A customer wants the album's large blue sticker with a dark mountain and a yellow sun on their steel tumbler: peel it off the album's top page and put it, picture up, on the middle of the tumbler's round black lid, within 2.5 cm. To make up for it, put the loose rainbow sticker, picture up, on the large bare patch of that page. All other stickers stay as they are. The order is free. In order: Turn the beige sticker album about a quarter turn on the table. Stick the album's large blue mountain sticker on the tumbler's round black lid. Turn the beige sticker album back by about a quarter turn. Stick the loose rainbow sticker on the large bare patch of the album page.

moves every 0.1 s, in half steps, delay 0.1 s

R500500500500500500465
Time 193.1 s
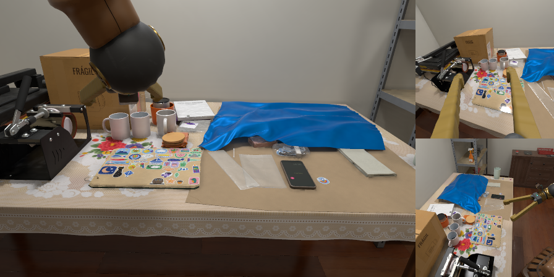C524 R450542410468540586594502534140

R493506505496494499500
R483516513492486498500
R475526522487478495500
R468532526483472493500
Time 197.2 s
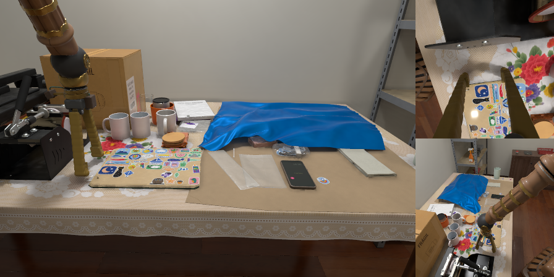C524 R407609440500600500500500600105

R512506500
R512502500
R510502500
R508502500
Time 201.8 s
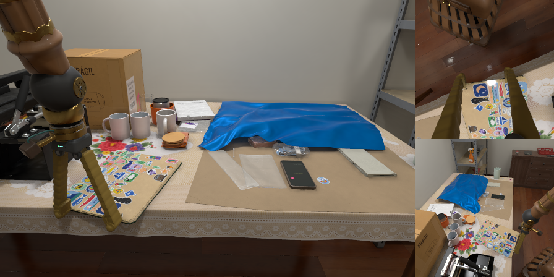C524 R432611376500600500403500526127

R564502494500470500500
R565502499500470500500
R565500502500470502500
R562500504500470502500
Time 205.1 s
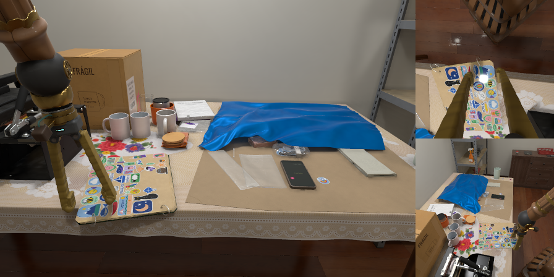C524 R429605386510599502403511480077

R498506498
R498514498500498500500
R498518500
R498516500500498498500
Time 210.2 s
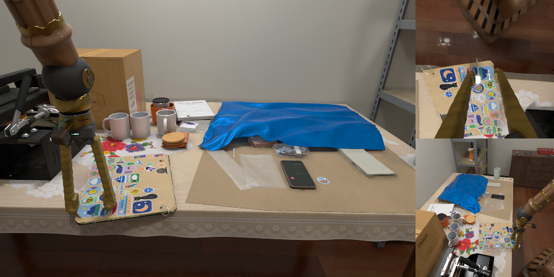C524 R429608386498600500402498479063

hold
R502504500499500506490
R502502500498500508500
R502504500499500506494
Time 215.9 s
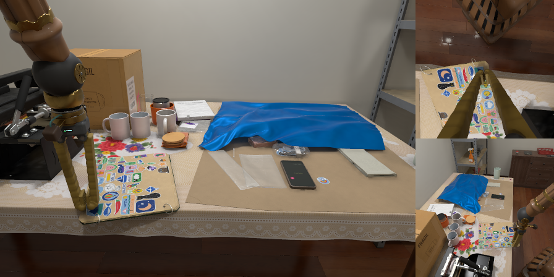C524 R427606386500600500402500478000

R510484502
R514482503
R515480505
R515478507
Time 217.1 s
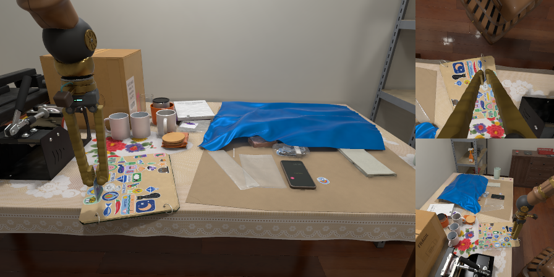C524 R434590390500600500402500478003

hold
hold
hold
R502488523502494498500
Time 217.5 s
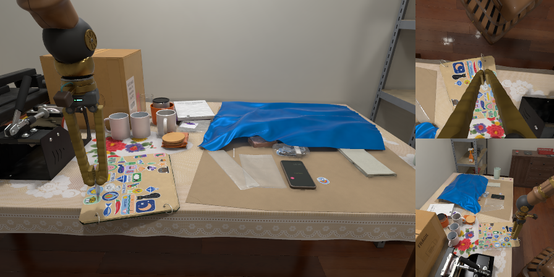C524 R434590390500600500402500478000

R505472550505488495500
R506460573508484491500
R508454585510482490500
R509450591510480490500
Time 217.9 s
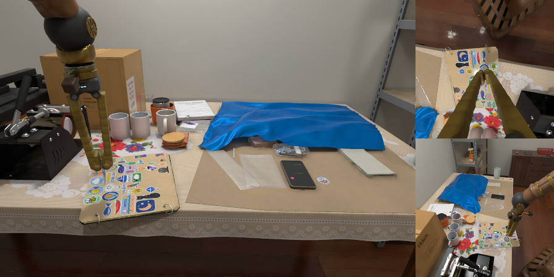C524 R435584402504600504405505469000

R509448591512480492500
R509452591512480492500
R508456593512478490500
R510462598512478490500
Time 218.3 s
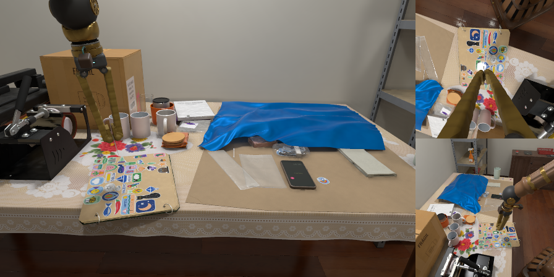C524 R436573422509599512412514455000

R509468600514480491500
R509476602514480491500
R511482602512478488500
R510490604512478490500
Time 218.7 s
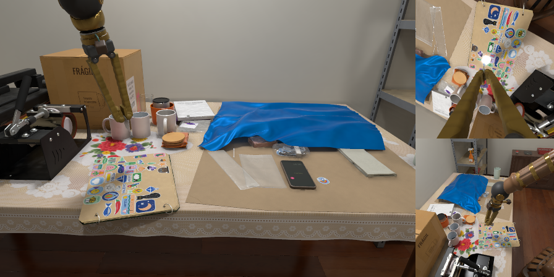C524 R438566444514597521421524443000

R508496605514480491500
R508500604514480491500
R508500604514478491500
R510500604514478491500
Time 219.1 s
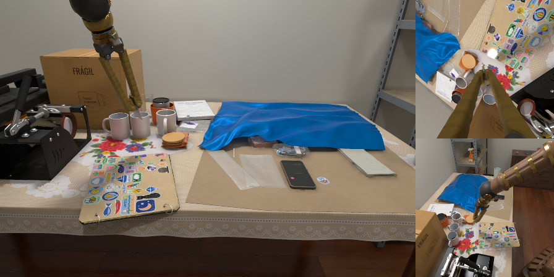C524 R440566467516594531433533434000

R510500604514480491500
R508500604514480491500
R508500605514478489500
R510498606514478489500
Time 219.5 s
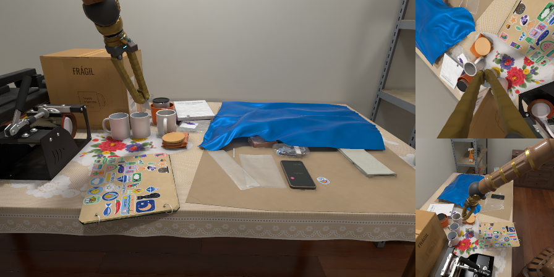C524 R442565491517590541447543427000

R510500604512480490500
R508500604512480490500
R508500605514478491500
R508500605514478491500
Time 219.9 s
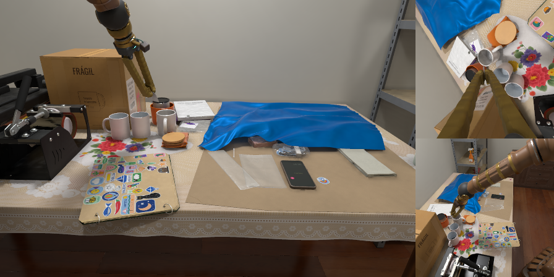C524 R444565514516585549462552423000

R508504604514478491500
R508508604514480491500
R507516599514480491500
R505520578512484492500
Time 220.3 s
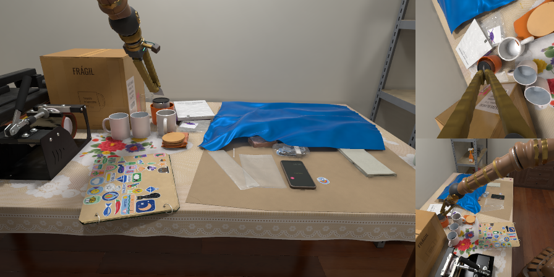C524 R445567537514580558479560423000

R504520554511488496500
R503512527
R502504509504498499500
hold
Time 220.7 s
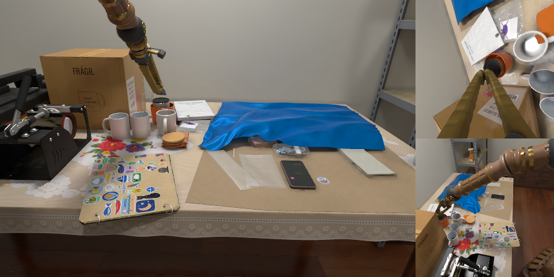C524 R446570547511577563486564425000

hold
R503512507
R506522513
R506524511
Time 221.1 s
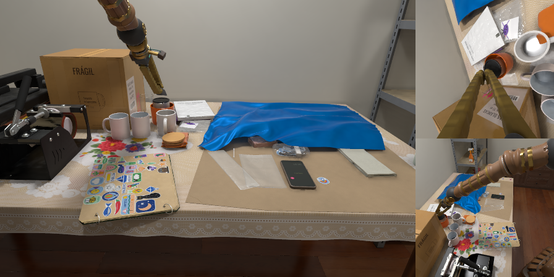C524 R446572548512576563486564425000

R502520502
R499518494496500501500
R500514492491500502500
R500512492483500503500
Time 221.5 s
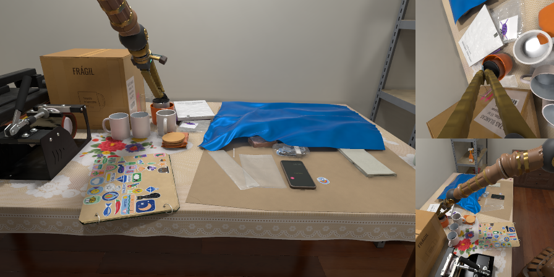C524 R447576548511578562486563424000

R498512491475500503500
R497512493468500506500
R499514496464500507500
R500510498462500507500
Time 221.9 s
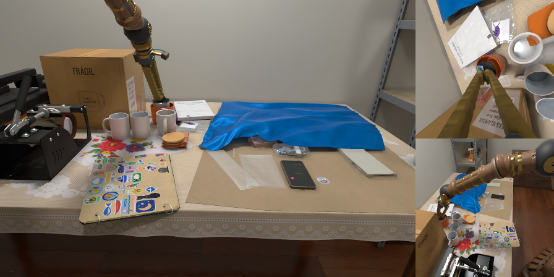C524 R447579546508589546484547413000

R500508500464500507500
R500506502464500507500
R500506502464500507500
R502506502466500506500
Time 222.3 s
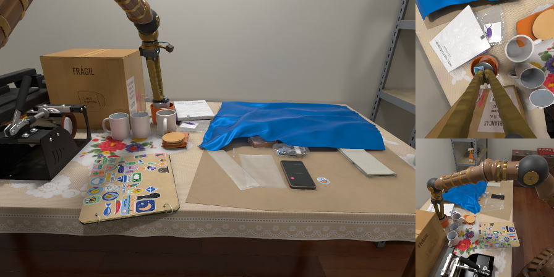C524 R446581547503598520483520404000

R504506503468500506500
R504508501473500505500
R502510498479500504500
R502510498487500502500
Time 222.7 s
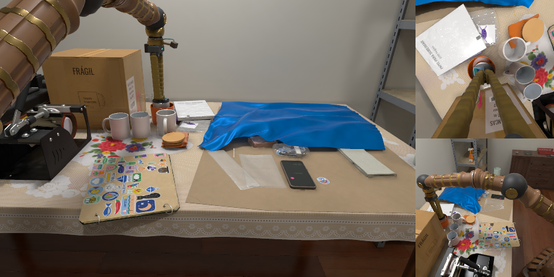C524 R447581547499600499482499402000

hold
hold
R502508500500500500514
R502508500500500500508
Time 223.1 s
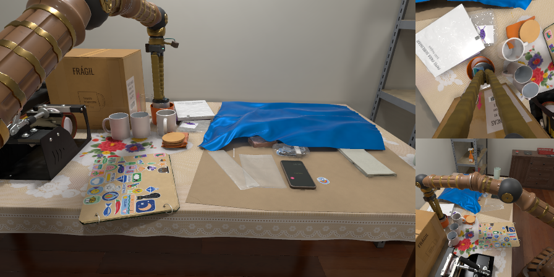C524 R447581547499600495483495402000

R501508496498500500500
R501506494496500499515
R502506492496502501500
R502504492496502501521
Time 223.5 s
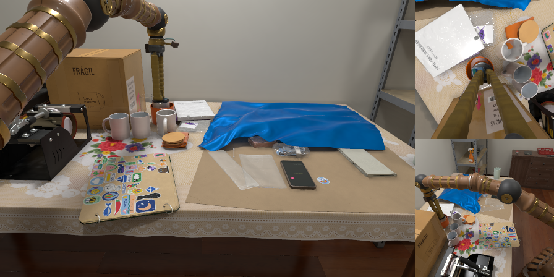C524 R446581546499600493483493402010

R500502492
R500504492498500500515
R500504492
R500506492
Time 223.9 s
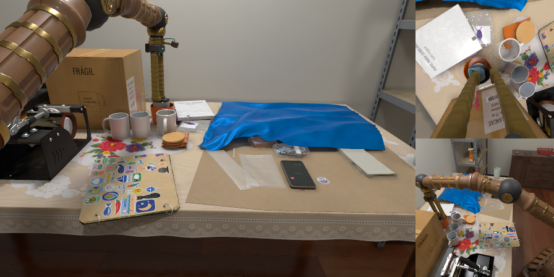C524 R446581544498600492482491402034

R501504494
R501504496
R501504496
hold
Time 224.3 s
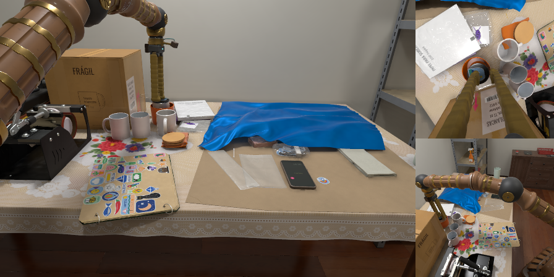C524 R446581543498600492483491402035

hold
hold
R502498500
R502492502500500500480
R502490511506500499500
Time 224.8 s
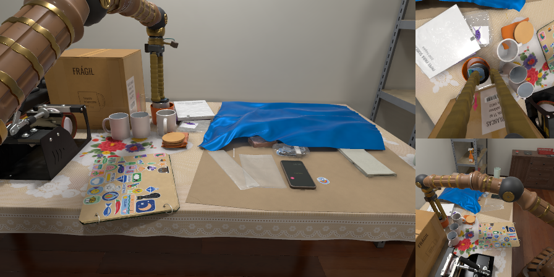C524 R446580543498600491483491402034

R504492519511500498500
R506496524511500496500
R505500525511500498500
R503504517
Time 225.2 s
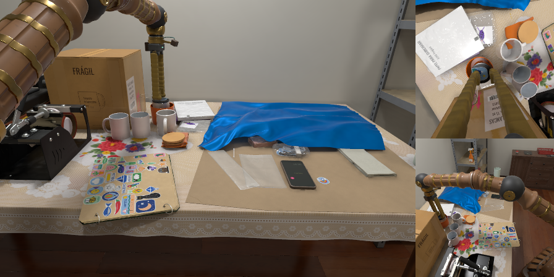C524 R447579546500600497483497402029

R501506506
R500506502502500498500
R500506500
R500506500
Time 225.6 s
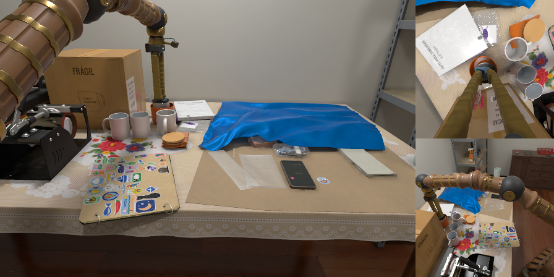C524 R447581549500600500483500402015

R500508500
hold
hold
R500498500
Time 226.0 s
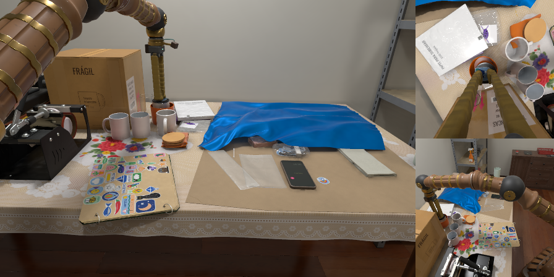C524 R447581549500600500483500402015

R500490498502500500540
R500480488508504500540
R501472476516506499540
R500470467521508498540
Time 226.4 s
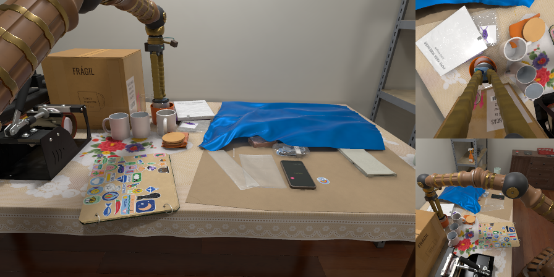C524 R447579547500600504481504402015

R503476454521510498540
R506484440521512498540
R507488432521514498540
R507492424522514500540
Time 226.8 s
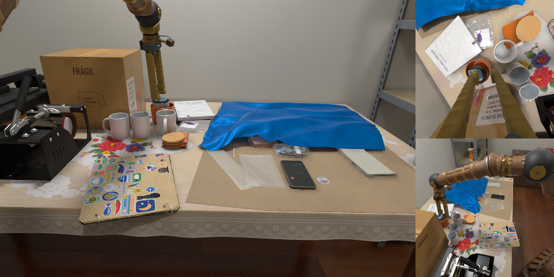C524 R448575536503598520473520406043

R506496416524514501540
R508500408526516501540
R509502404526518501539
R509502400528518501500
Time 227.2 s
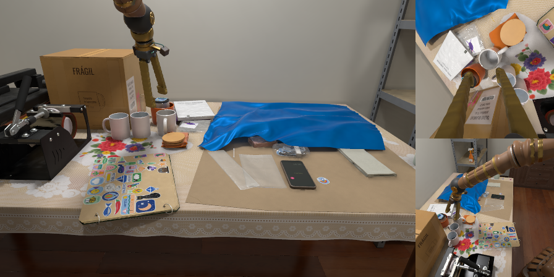C524 R450575517506592539462538416079

R509502400528516503500
R509502400518516503500
R509502400507516505500
R509504400497516507500
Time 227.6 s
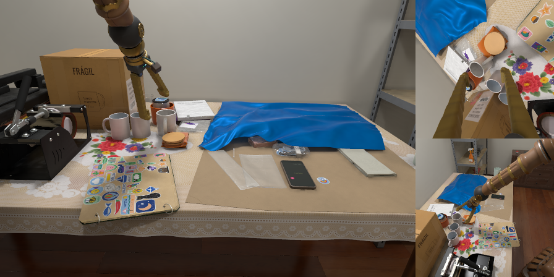C524 R452575498509584554452551429105

R510506398488516510500
R509504400486516511500
R509504400484518511500
R510506398484518509500
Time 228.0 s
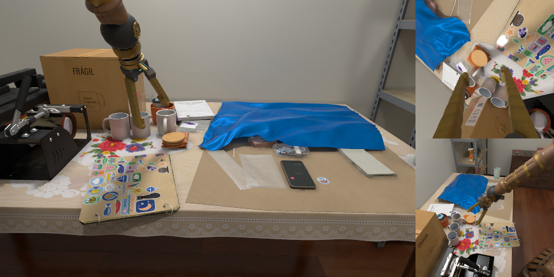C524 R454576472509587549439544434105

R510504398484518509500
R510504398484518509500
R510504398484518509500
R510504398484518509500
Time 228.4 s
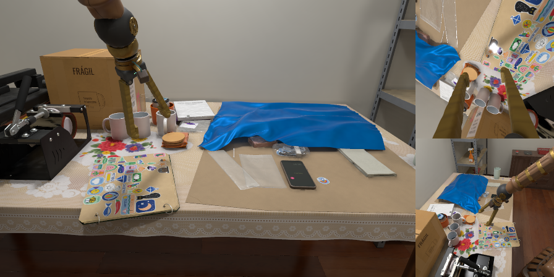C524 R456577450509592539427533440105

R510504398484518509500
R509504400484518507500
R509506400482518507500
R508508398482518507500
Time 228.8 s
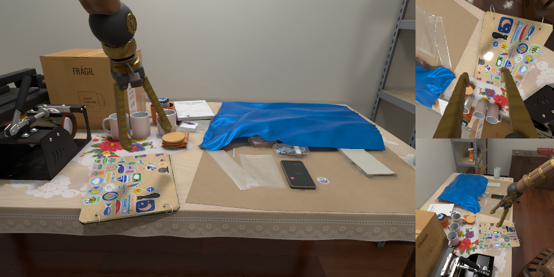C524 R458579427508595529418523448105

R507512400484518507500
R507518402484518507500
R507528403484518507500
R504538407482518507500
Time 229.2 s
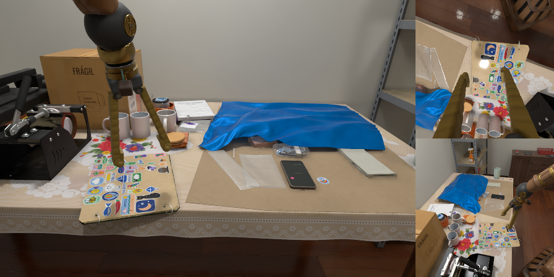C524 R460582405506598519410514458105

R503546411482520507500
R502556417485520505500
R501562421485518505500
R499552435485514505500
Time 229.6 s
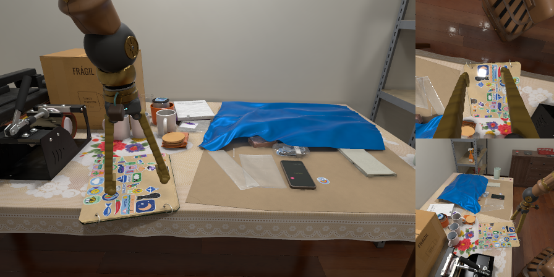C524 R460593385503600509405505471105

R499538451485512505500
R499522471
R500508492496502501500
R500500500
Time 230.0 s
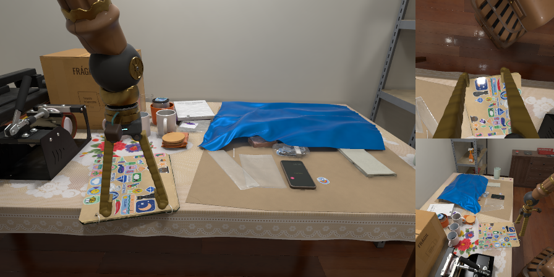C524 R460601376500600501403500477105

hold
hold
R501506496
R502514492
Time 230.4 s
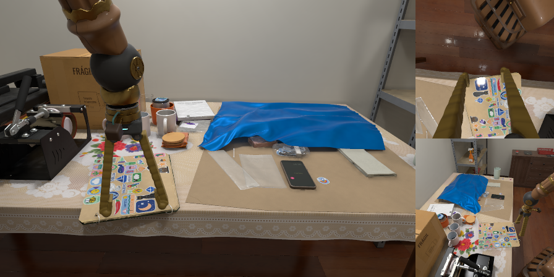C524 R460601376500600500403500477105

R502516492
R502516492
R501520494
R500522498
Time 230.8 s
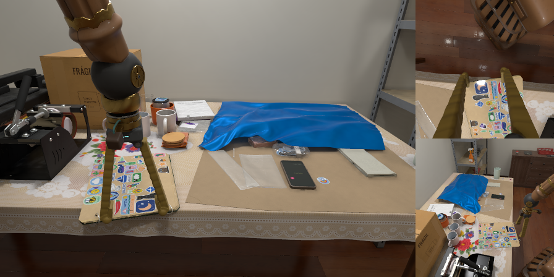C524 R461605375500600500403500477105

R500522500
R500522500
R499518506
R498510512500500500529
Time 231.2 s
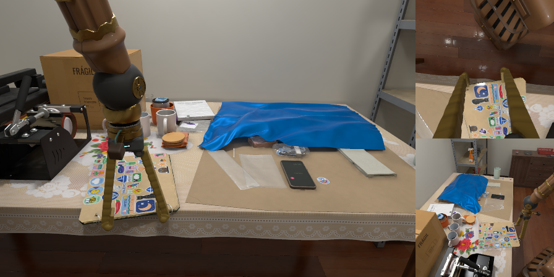C524 R461610375500600500403500477105

R498504512
R496502509
R497502507
R499504506
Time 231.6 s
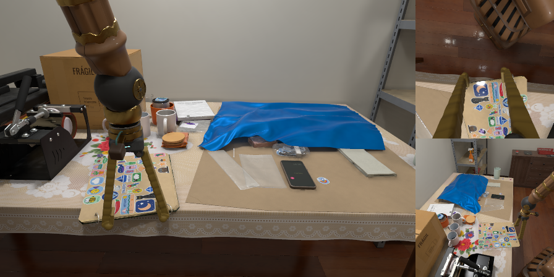C524 R460611377500600500403500477109

R501504504
hold
hold
hold
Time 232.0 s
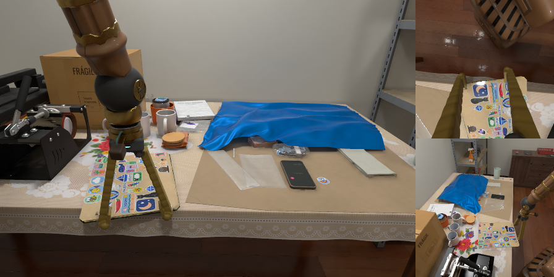C524 R460611378500600500403500477124

hold
hold
hold
hold
hold
hold
hold
hold
hold
hold
hold
R500500500
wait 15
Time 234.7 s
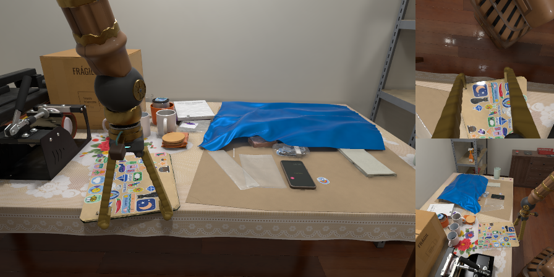C524 R460611378500600500403500477126

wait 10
R482500497500510500500
R465500493500520500500
R449500492500526500500
R436500494500532500500
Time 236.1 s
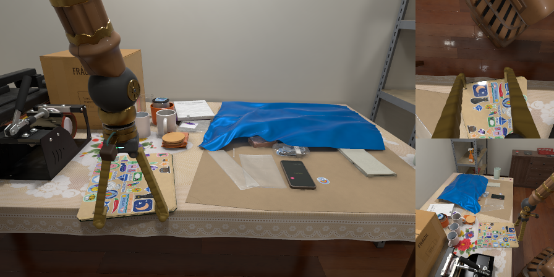C524 R456611377500600500401500485126

R431500497500534500500
R431500501500534500500
R430500505500534502500
R431500507500534502500
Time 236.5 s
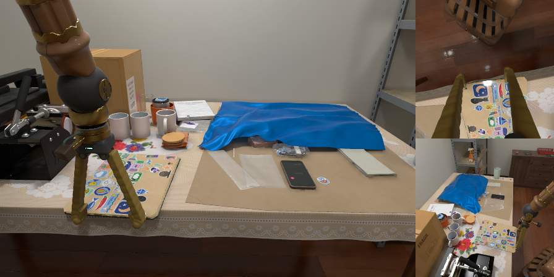C524 R442611376501600500401501512126

R433500511500532502500
R434500516500532502500
R435500520500532502500
R436502524500534502500
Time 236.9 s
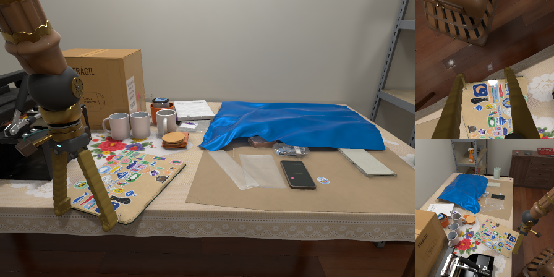C524 R427611378501600500408501538126

R438502527500534502500
R441502529500532502500
R448502535500532502500
R452502537502534502500
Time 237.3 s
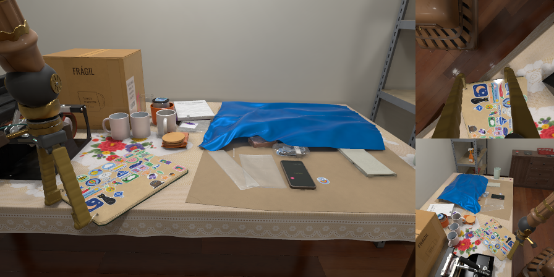C524 R415611383501600500420501559126

R455502540502534502500
R459502545502532502500
R464502548502532502500
R467502553502532502500
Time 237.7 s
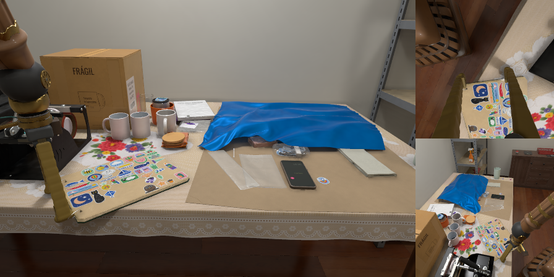C524 R403611393501600500441501581127

R472502560502534502500
R478502563501534504500
R485502568502532502500
R490502573502532502500
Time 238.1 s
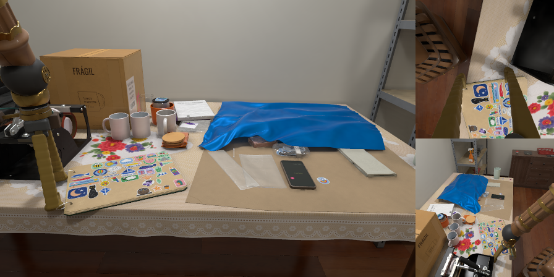C524 R397611406501600499466501594127

R500502582504532503500
R512502586504528503500
R522502586504522501500
R529502581504516501500
